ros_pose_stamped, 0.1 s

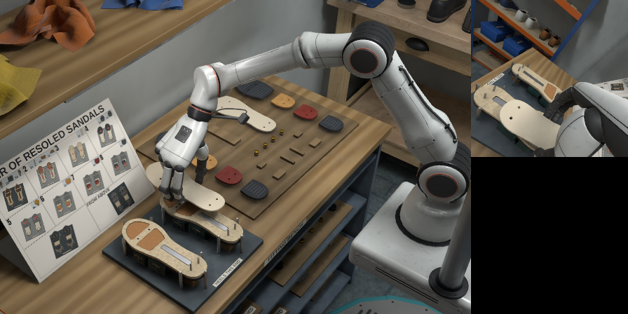R 611 300 938, 0 -2 -100, 1 100 -2, 61, tips 21 24 176, 34 105 178, 9 107 178, -15 61 79, -31 59 73. Base. Camera -233 1222 2130, 45 -60 -66, -79 -61 2
pose: {position: {x: 0.6111, y: 0.2999, z: 0.9381}, orientation: {x: -0.005, y: -1.000, z: 0.010, w: 0.001}}
gripper: {position: 0.0612}
thumb: {thumb_x: 0.0215, thumb_y: 0.0238, thumb_z: 0.1764}
index: {index_x: 0.0337, index_y: 0.1054, index_z: 0.1777}
middle: {middle_x: 0.0094, middle_y: 0.1073, middle_z: 0.1779}
ring: {ring_x: -0.0147, ring_y: 0.0611, ring_z: 0.0794}
little: {little_x: -0.0311, little_y: 0.0593, little_z: 0.0725}
base: {forward: 0.0000, left: 0.0000, turn_left: 0.000}

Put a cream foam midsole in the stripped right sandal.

pose: {position: {x: 0.5896, y: 0.3482, z: 0.9389}, orientation: {x: -0.003, y: -1.000, z: 0.006, w: 0.002}}
gripper: {position: 0.0467}
thumb: {thumb_x: 0.0216, thumb_y: 0.0387, thumb_z: 0.1744}
index: {index_x: 0.0332, index_y: 0.0985, index_z: 0.1769}
middle: {middle_x: 0.0091, middle_y: 0.0981, middle_z: 0.1759}
ring: {ring_x: -0.0151, ring_y: 0.0616, ring_z: 0.0789}
little: {little_x: -0.0304, little_y: 0.0592, little_z: 0.0726}
base: {forward: 0.0000, left: -0.0002, turn_left: 0.000}
